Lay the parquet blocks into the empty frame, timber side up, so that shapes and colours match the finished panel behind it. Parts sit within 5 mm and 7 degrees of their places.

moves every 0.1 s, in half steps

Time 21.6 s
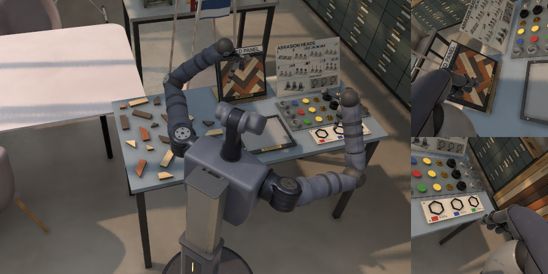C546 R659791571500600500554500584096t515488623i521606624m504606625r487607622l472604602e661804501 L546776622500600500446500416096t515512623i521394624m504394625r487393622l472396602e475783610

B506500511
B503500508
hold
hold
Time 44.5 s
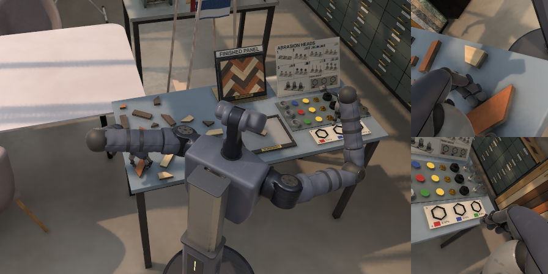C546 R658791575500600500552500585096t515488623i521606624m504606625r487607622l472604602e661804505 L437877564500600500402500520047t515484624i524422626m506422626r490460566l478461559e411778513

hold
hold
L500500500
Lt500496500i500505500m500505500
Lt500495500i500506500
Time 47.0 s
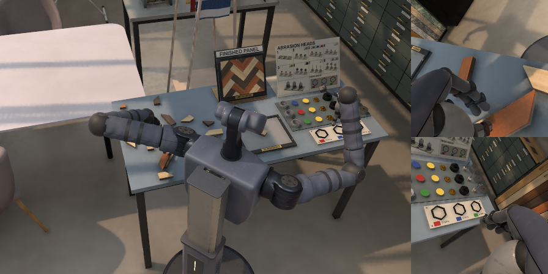C546 R658791574500600500552500586096t515488623i521606624m504606625r487607622l472604602e661804506 L469865578500600500404500527010t515466624i523442626m506440625r491460566l479461560e410777533

Lt500495500i500505500m500504500
Lt500495500i500507500m500505500
L498498502t500501500i500501500m500499500
L490484508t500512500i500486500m500489500
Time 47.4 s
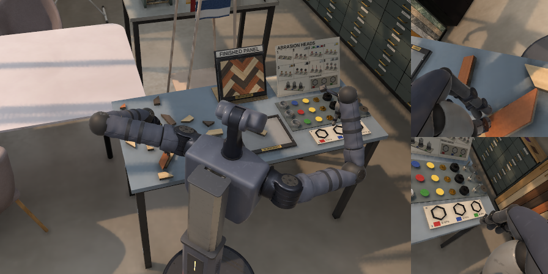C546 R658791575500600500552500585096t515488623i521606624m504606625r487607622l472604602e661804505 L469865579499600500404500527003t515463624i524446627m506443625r490460566l479461560e410777533

L480466524t500521500i501478499m500480500
L463460557t500520500i500479499m500481500
L447462585i500486499
L451468577500500498500
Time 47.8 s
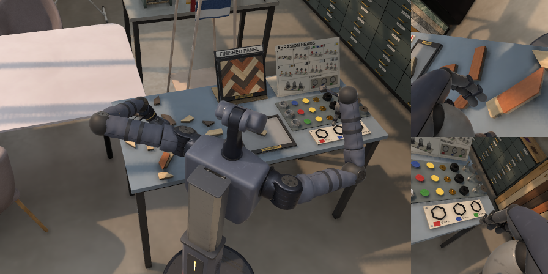C546 R658791575500600500552500585096t515488623i521606624m504606625r487607622l472604602e661804505 L461857592500600500404500527046t515484625i524424626m506423625r490460566l479461560e409778535

L467478548
L484488522
hold
hold
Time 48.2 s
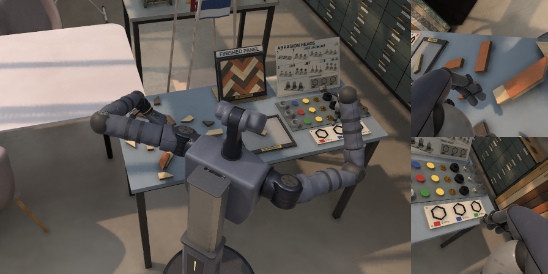C546 R658791575500600500552500585096t515488623i521606624m504606625r487607622l472604602e661804505 L458854596501600500404501527048t515485625i524422626m506422625r490460566l479461560e410780538

hold
L502506488
L508514472
L517530446
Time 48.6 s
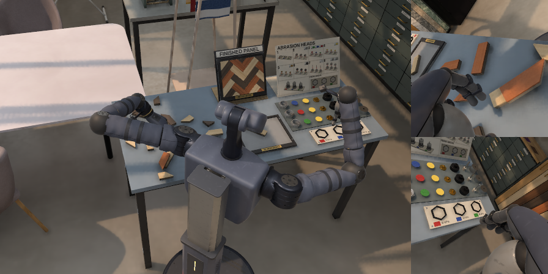C546 R658791575500600500552500585096t515488623i521606624m504606625r487607622l472604602e661804505 L459857593500600500404500527048t515485625i524422626m506422625r490460566l479461560e409779536

L525542426
L529546418
L527542424
L519530444
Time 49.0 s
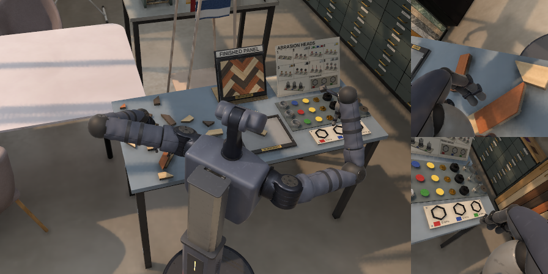C546 R658791575500600500552500585096t515488623i521606624m504606625r487607622l472604602e661804505 L465866576500600500404500527048t515485625i524422626m506422625r490460566l479461560e410776529

L510516468
L504508486
hold
hold
hold
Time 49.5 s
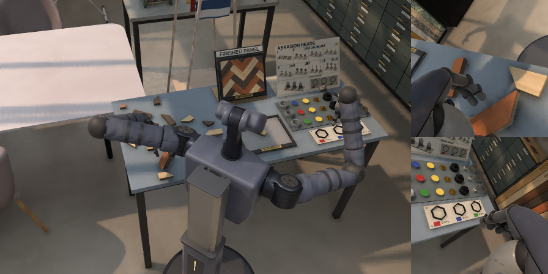C546 R658791575500600500552500585096t515488623i521606624m504606625r487607622l472604602e661804505 L466868573500600500404500527048t515485625i524422626m506422625r490460566l479461560e410775528

L500512500
L500526502
L500526502
L500518500e498514506
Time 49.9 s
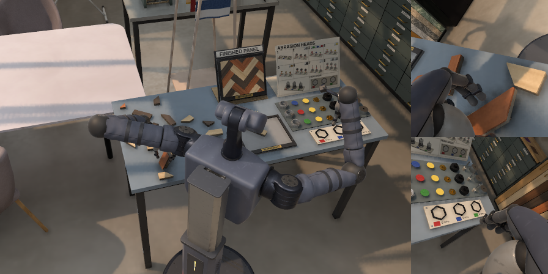C546 R658791575500600500552500585096t515488623i521606624m504606625r487607622l472604602e661804505 L466871574500600500404500527048t515485625i524422626m506422625r490460566l479461560e410777530

L500508500e498508500
hold
hold
L500500500
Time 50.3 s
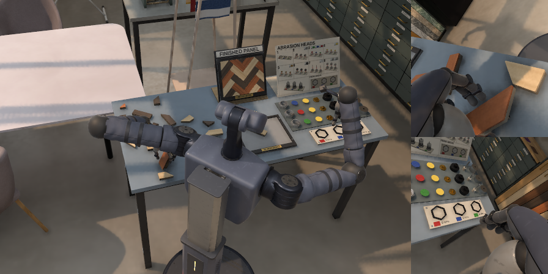C546 R658791575500600500552500585096t515488623i521606624m504606625r487607622l472604602e661804505 L466873574500600500404500527048t515485625i524422626m506422625r490460566l479461560e409778531

Lt500494500i500505500m500504500
Lt500493500i500506500m500505500
Li500506500m500505500
Lt500495500i500506500m500505500
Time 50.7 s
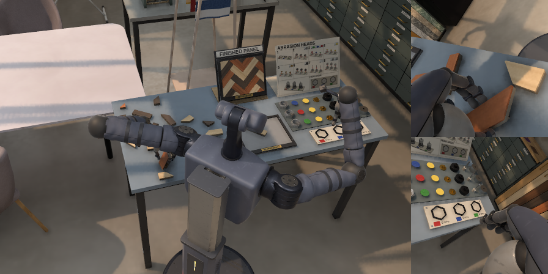C546 R658791575500600500552500585096t515488623i521606624m504606625r487607622l472604602e661804505 L466873574500600500404500527036t515478625i524428626m506427625r490460566l479461560e409778531

Lt500496500i500506500m500505500
Lt500499500i500504500m500505500
L500498500t500501500i500501500m500502500
L500492500t500492499i499505499m500502499l500500499
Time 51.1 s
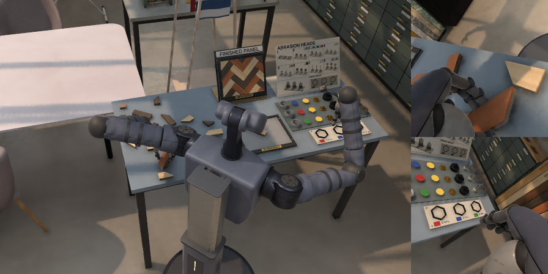C546 R658791575500600500552500585096t515488623i521606624m504606625r487607622l472604602e661804505 L466872574500600500404500527034t515479625i524431626m506431626r490460566l479461560e409778530

L500482500t501484497i499507498m500504498r500500497l500500497
L508470504t502479495i499510497m500507497l501500497
L520464508500502500500t502481495
L542474517500504500500t502481495i499511497m500509497r500500497l501499498
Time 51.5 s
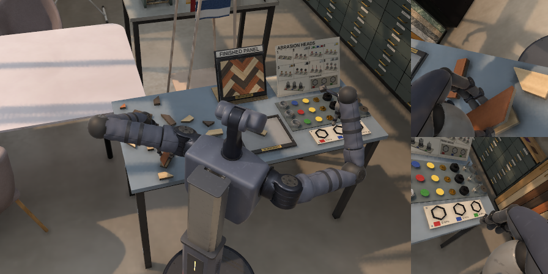C546 R658791575500600500552500585096t515488623i521606624m504606625r487607622l472604602e661804505 L468866575500600500404500528030t515476625i524431626m507431625r491460563l479460557e410777529

L562488529500506500500l500500498
L589496543500506500500r499500497l500500498
L607498552500506500500r499500497l500500498
L617500556500506500500
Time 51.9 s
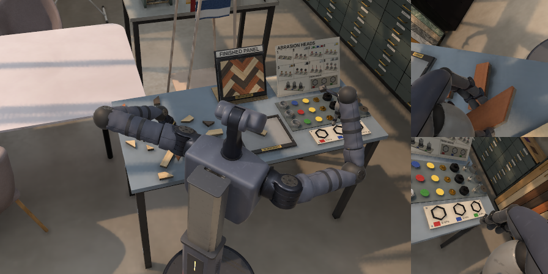C546 R658791575500600500552500585096t515488623i521606624m504606625r487607622l472604602e661804505 L488865585500600500405500533030t515476625i524432626m507431625r490460559l479460554e411782547

L619500556500504500500r500499497l500499498
L619498554500504500500
L619498556500506498500
L619498556502506498500r500499499l500499498
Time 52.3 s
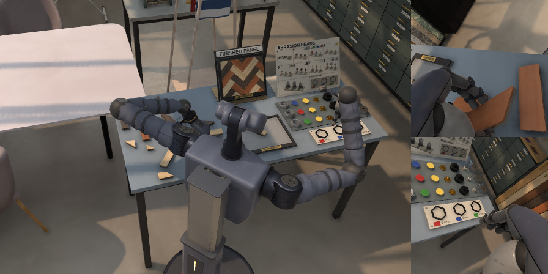C546 R658791575500600500552500585096t515488623i521606624m504606625r487607622l472604602e661804505 L513865597500600499407500536030t515476625i524432626m507431625r490459557l478459553e421794574

L619500556502506500500
L619500556502506500500e595542595
L619498556t503481495r500499499e601530585
L617498554502504500500e609526574
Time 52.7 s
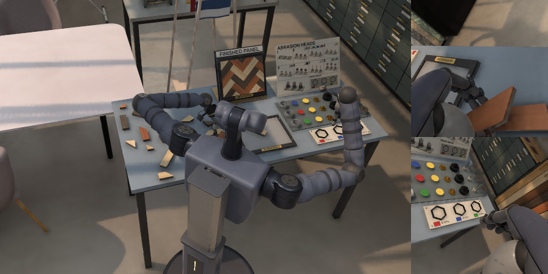C546 R658791575500600500552500585096t515488623i521606624m504606625r487607622l472604602e661804505 L539865609500600499408500540030t515476625i524431626m507431625r490458556l478458551e441803595

L615500554502506500500e609524562
L611500552502506498500e613520552
L605502551500506498500e609516540
L587508541500506498500
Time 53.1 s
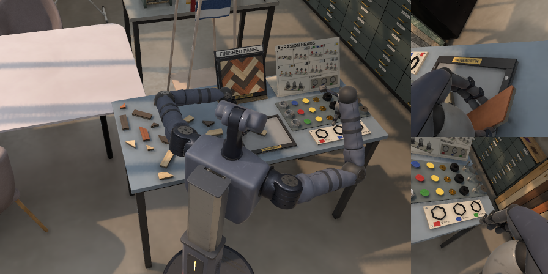C546 R658791575500600500552500585096t515488623i521606624m504606625r487607622l472604602e661804505 L562866620500600499410500544030t516476625i524431626m507431625r490458556l478458551e465808607

L566514531502504500500
L542518521502502500500
L522516514502502498500
L508510506
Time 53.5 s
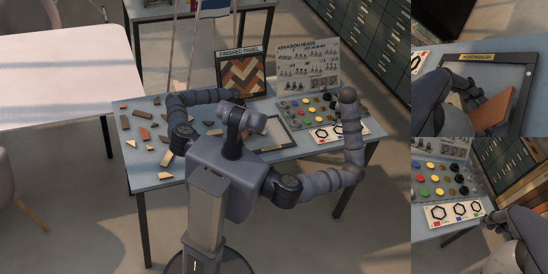C546 R658791575500600500552500585096t515488623i521606624m504606625r487607622l472604602e661804505 L570869624500600499411500546030t516476625i524431626m507431625r490458556l478458551e477811609

hold
hold
hold
L498504498
L498508498
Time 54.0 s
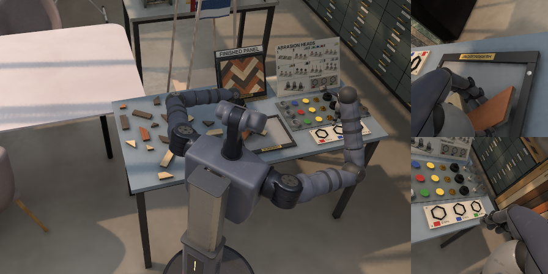C546 R658791575500600500552500585096t515488623i521606624m504606625r487607622l472604602e661804505 L570869624500600500411500546030t516476625i524431626m507431625r490458556l478458551e478811609

L498510498
L500508500
L500510500
L500514500
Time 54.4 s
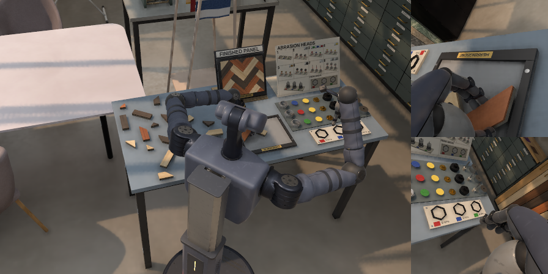C546 R658791575500600500552500585096t515488623i521606624m504606625r487607622l472604602e661804505 L570872624500600500411500546030t516476625i524431626m507431625r490458556l478458551e478812609

L500516500
L500514500
L500508500
hold
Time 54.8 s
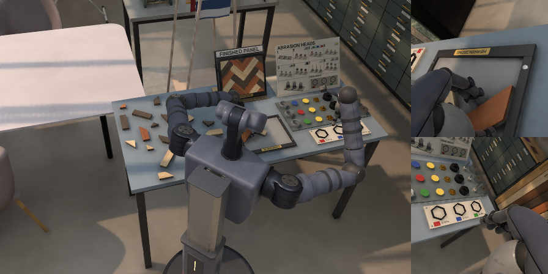C546 R658791575500600500552500585096t515488623i521606624m504606625r487607622l472604602e661804505 L570874624500600500411500546030t516476625i524431626m507431625r490458556l478458551e478813609

hold
hold
L500500500t501490498i499506499m499504499
Lt501500500i500501500m500501500
Lt500501500i500498500m500498500
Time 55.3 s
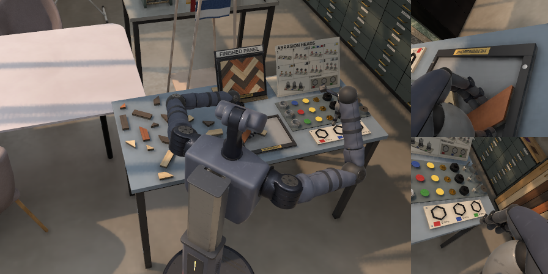C546 R658791575500600500552500585096t515488623i521606624m504606625r487607622l472604602e661804505 L570874624500600500411500546033t516478625i524430626m507430625r490458556l478458551e478813609

Lt500502500i500497500m500497500
Lt500503500i500496500m500496500
Lt500507500i500492500m500493500r500501502l500501501
Lt499506500r500503503l501503503
Li500496500r500501506l500501504
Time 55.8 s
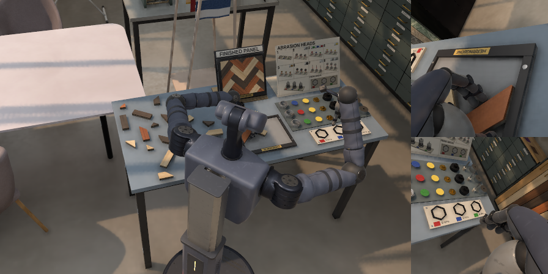C546 R658791575500600500552500585096t515488623i521606624m504606625r487607622l472604602e661804505 L570874624500600500411500546046t516484625i524423626m507423625r490459558l478460552e478813609

Lt499501500r500501504l500501503
Lr500500503l500499504
L500494500r500500502l501501504
L500486500r500500502l501501504
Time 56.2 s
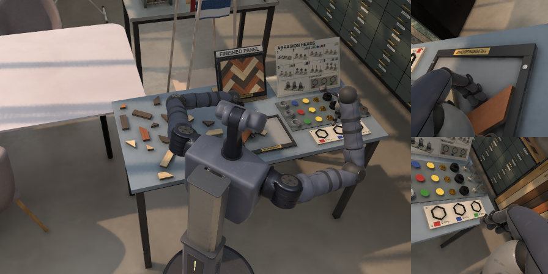C546 R658791575500600500552500585096t515488623i521606624m504606625r487607622l472604602e661804505 L570874624500600500411500546048t515485625i524422626m507422625r490460562l478460557e478813609

L494474500500504500500r500500502
L486464500500512500500r500500502
L470464502500524500500r500500502
L448476505500540500500e488484502
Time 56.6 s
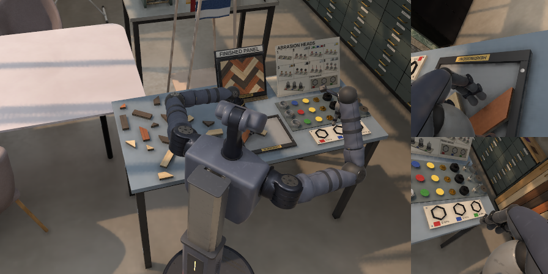C546 R658791575500600500552500585096t515488623i521606624m504606625r487607622l472604602e661804505 L567868624500600500416500554048t515485625i524422626m507422625r490460565l479461559e477811609

L424488507500548502500
L400496511500552502500
L388502512500552500500
L386506512500552500500
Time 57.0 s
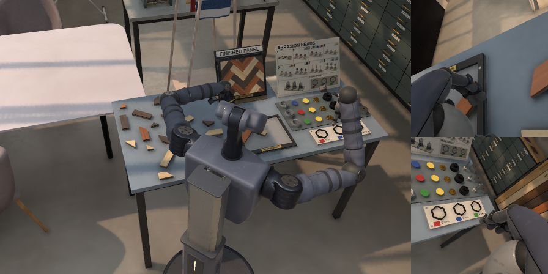C546 R658791575500600500552500586096t515488623i521606624m504606625r487607622l472604602e661804505 L548866626501600501441500580048t515485625i524422626m507422625r490460565l479461559e469809608

L400510509498550502500e472492492
L420518507498546502500
L444522505500536502500
L464522503500524502500
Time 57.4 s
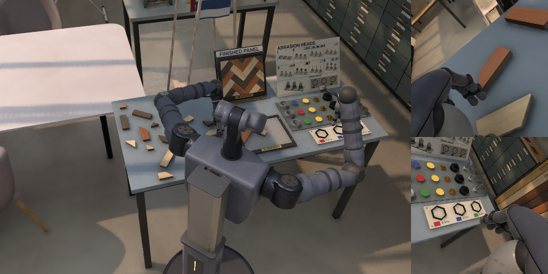C546 R658791575500600500552500585096t515488623i521606624m504606625r487607622l472604602e661804505 L530869628501600500470500595048t515485625i524422626m507422625r490460565l479461559e465809606

L480516502500514502500
hold
hold
hold
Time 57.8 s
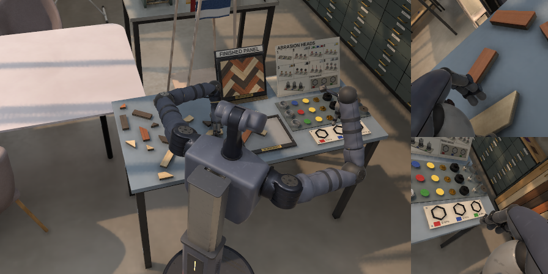C546 R658791575500600500552500585096t515488623i521606624m504606625r487607622l472604602e661804505 L528871628500600500476500597048t515485625i524422626m507422625r490460565l479461559e465809606

L500512500
L500526500
L500526500
L502518500
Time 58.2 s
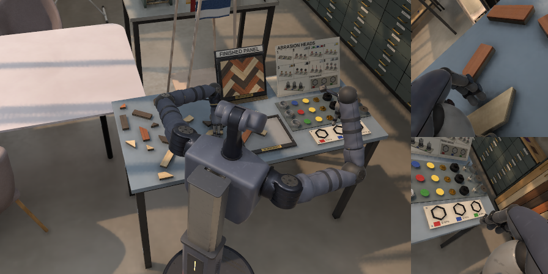C546 R658791575500600500552500585096t515488623i521606624m504606625r487607622l472604602e661804505 L528876628500600500475500597048t515485625i524422626m507422625r490460565l479461559e466811606

hold
hold
hold
hold
Lt500495500i500505500m499504500
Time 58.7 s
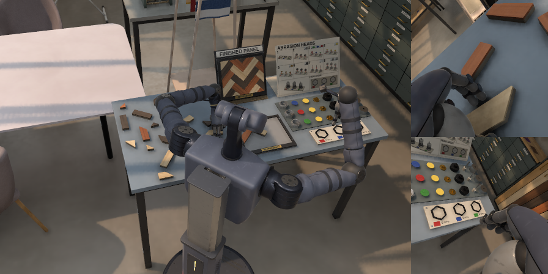C546 R658791575500600500552500585096t515488623i521606624m504606625r487607622l472604602e661804505 L528876628500600500475500597048t515485625i524422626m507422625r490460565l479461559e466811606

Lt500494500i500506500m499505500
Li500507500m500505500
Lt500495500i500507500m500505500
Lt500495500i500507500m500505500
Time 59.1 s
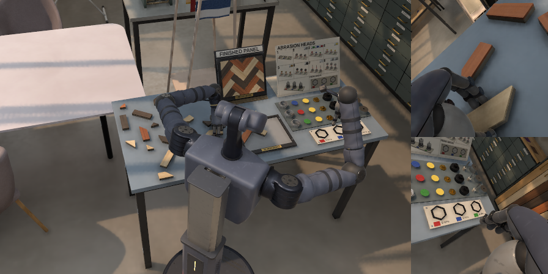C546 R658791575500600500552500585096t515488623i521606624m504606625r487607622l472604602e661804505 L528876628500600500475500597034t515479625i524430626m506429625r490460565l479461559e466811606

Lt500495500i500507500m500505500
Lt500500499i499502499m500505500
L498492500t500494499i499505499m500501500
L500482500t501486497i499507498m500503498r500500498l500499498
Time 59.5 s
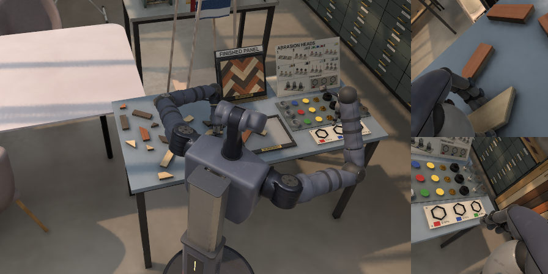C546 R658791575500600500552500585096t515488623i521606624m504606625r487607622l472604602e661804505 L528875628500600500475500597032t515479625i524432626m506431626r490460565l479461559e466811606

L508468498500494500500t502479495i499510497m500505497r500500497l501500497
L518460494500486500500t502479495i499511497m500508497
L534460488500472500500r500500497l501500497e492480502
L552464481500462500500t502481495r500500497e496486502
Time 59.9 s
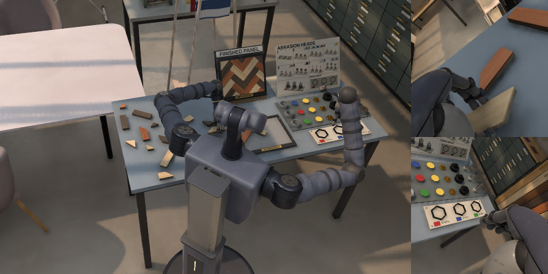C546 R658791575500600500552500585096t515488623i521606624m504606625r487607622l472604602e661804505 L533868626500600500462500592030t514477624i525432626m507431625r491460562l479461556e465808606

L574476473500458500500i498511497l500500498e508496504
L592488467500458498500t503481495r500500497l500500498e520504506
L600496465500458498500e528506508
L602498465500458498500r500499497l500499498e532508508
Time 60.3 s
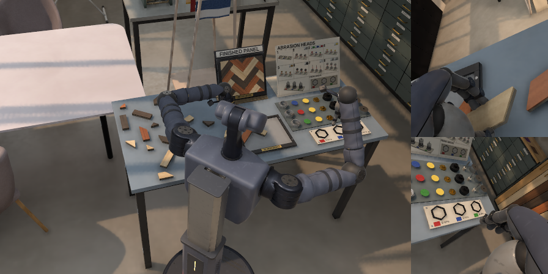C546 R658791575500600500552500585096t515488623i521606624m504606625r487607622l472604602e661804505 L552865619499600500435500576030t515477624i524432626m507431625r491460559l479461553e468808608

L598500465500458498500e534506508
L590502467500458498500
L574508473500462500500r499499499l500499499
L558516479500466500500
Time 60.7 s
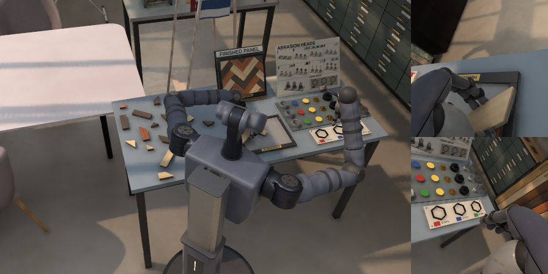C546 R658791575500600500552500585096t515488623i521606624m504606625r487607622l472604602e661804505 L570866613499600499416500554030t515477624i524432626m507431625r490459557l479459552e476809609

L538518487500476498500
L520518492502486498500r500498499l500499499
L508510496502492498500
hold
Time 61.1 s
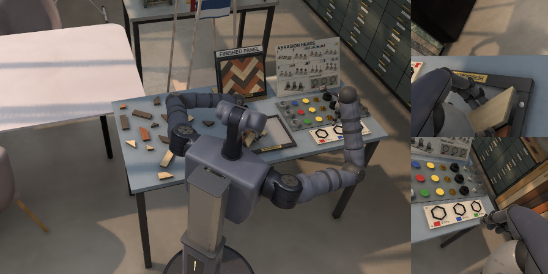C546 R658791575500600500552500585096t515488623i521606624m504606625r487607622l472604602e661804505 L574869612500600500411500545030t515477624i524432626m507431625r490457556l478458551e478811609

hold
L500504502500498500500
L500508502500496500500
L500510500500496500500
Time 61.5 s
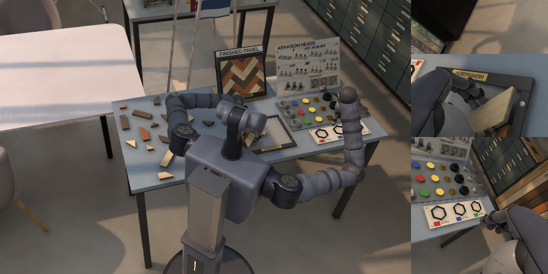C546 R658791575500600500552500585096t515488623i521606624m504606625r487607622l472604602e661804505 L574870612500600500410500544030t515477624i524432626m507431625r490457556l478458551e477811609

L500508500500498502500
L502510498504500508500
L504510498508500516500
L506510498514500526500e544470511
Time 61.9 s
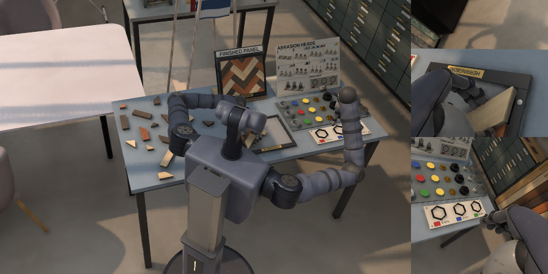C546 R658791575500600500552500585096t515488623i521606624m504606625r487607622l472604602e661804505 L574872612492600504410491543030t515477624i524432626m507431625r490457556l478458551e480811610

L506508496516500530500e552468511
L504504498512500520500
L502502500504500508500
hold
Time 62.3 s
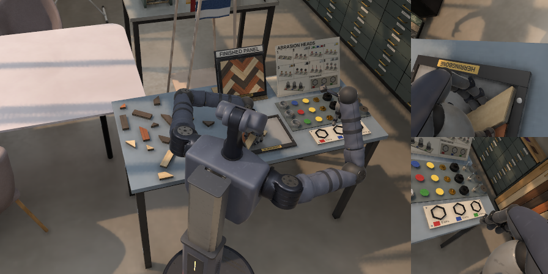C546 R658791575500600500552500585096t515488623i521606624m504606625r487607622l472604602e661804505 L575873612480597510412477542030t515477624i524432626m507431625r490457556l478458551e487806611

hold
L500498498
hold
Lt501490498i499506499m499504499
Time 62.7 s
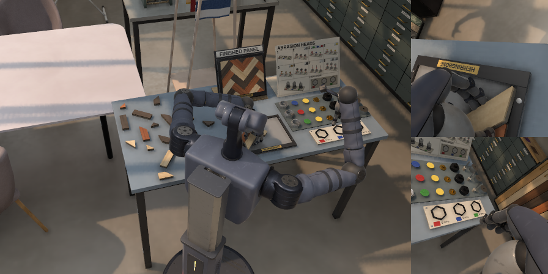C546 R658791575500600500552500585096t515488623i521606624m504606625r487607622l472604602e661804505 L575873612480597510412477542030t515477624i524432626m507431625r490457556l478458551e487806611

Lt500499500i500500501m500500501
Lt500501500i500498500m500498500
Lt500503500i500498500m500497500
Lt500504500i500497499m500496499
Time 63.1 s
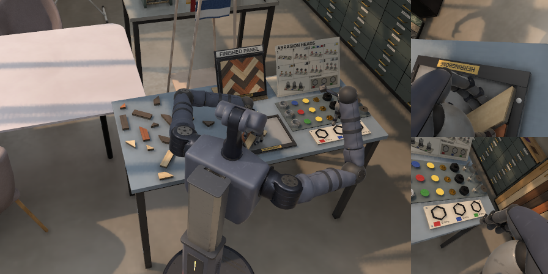C546 R658791575500600500552500586096t515488623i521606624m504606625r487607622l472604602e661804505 L575873612480597510412477542036t515479624i524429626m506428625r490457556l478458551e487806611

Lt500508500i500491499m500493500r500501502l500501501
Lt500505500r500503503l501503503
Li499495500r500502506l500501504
Lr500501504l500501503
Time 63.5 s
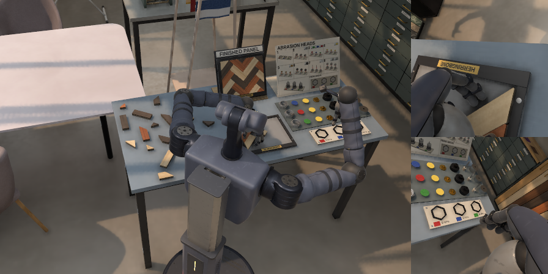C546 R658791575500600500552500585096t515488623i521606624m504606625r487607622l472604602e661804505 L575873612480597510412478542048t515485624i524421626m507422625r490460560l478460554e487806611

Ll500499504
L498496500496500494500r500499504l501501504
L496486500490500482500l501501504
L490474504486504474500r500500502
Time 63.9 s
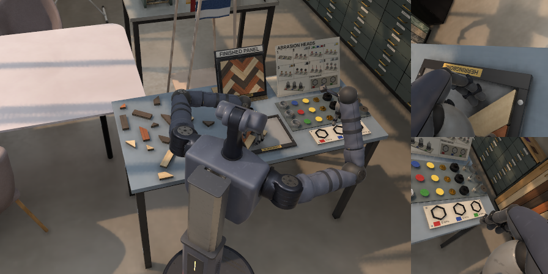C546 R658791575500600500552500585096t515488623i521606624m504606625r487607622l472604602e661804505 L575871612488599506411487543048t515485624i523422626m507422625r490459564l479461559e484807611

L482466510486510472500r500500502
L472470518490522480500r500501501
L458484527494536492500
L441496537498546498500
